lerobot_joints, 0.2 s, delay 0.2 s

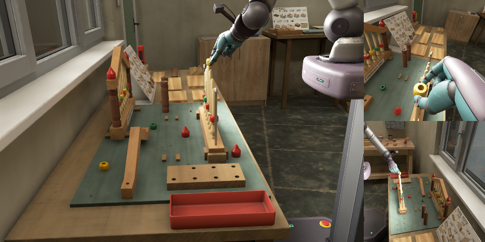R joints 40 23 49 133 86 -65 0, 447 -126 314, 51 -17 -84, -9 -98 15, 14, tips 16 25 124, 15 64 126, 7 45 64, -10 42 57, -22 41 52. Torso joints 731. Base. Camera 583 987 510, -2 -94 -35, -100 3 -3
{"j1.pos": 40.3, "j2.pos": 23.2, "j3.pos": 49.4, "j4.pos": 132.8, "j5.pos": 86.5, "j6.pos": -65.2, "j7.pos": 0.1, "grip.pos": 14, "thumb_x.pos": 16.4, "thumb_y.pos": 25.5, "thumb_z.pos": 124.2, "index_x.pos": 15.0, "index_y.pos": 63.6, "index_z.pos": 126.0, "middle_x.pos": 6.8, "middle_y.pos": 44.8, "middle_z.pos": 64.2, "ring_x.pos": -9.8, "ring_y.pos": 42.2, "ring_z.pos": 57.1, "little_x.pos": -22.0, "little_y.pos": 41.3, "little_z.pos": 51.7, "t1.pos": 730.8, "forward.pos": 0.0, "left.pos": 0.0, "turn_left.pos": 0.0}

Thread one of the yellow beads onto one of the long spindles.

{"j1.pos": 40.1, "j2.pos": 23.2, "j3.pos": 49.4, "j4.pos": 132.7, "j5.pos": 86.6, "j6.pos": -65.4, "j7.pos": 0.1, "grip.pos": 0, "thumb_x.pos": 16.7, "thumb_y.pos": 31.7, "thumb_z.pos": 123.1, "index_x.pos": 15.6, "index_y.pos": 57.8, "index_z.pos": 124.6, "middle_x.pos": 6.8, "middle_y.pos": 43.9, "middle_z.pos": 65.5, "ring_x.pos": -9.9, "ring_y.pos": 42.1, "ring_z.pos": 58.1, "little_x.pos": -20.8, "little_y.pos": 40.8, "little_z.pos": 53.2, "t1.pos": 730.8, "forward.pos": 0.0, "left.pos": 0.0, "turn_left.pos": 0.0}
